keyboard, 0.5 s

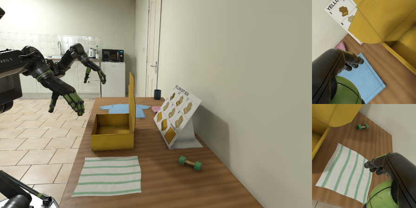R -335 258 696, 0 100 0, 100 0 2, 96, tips 15 -12 123, 21 106 124, 4 106 125, -13 107 122, -28 104 102. L -384 242 1205, 0 100 0, -100 0 -1, 96, tips 15 12 123, 21 -106 124, 4 -106 125, -13 -107 122, -28 -104 102. Base. Camera 511, 2 29 96, 100 -5 0

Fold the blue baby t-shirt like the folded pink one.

R> s3 L> r1 s3 B 6 27 0.6
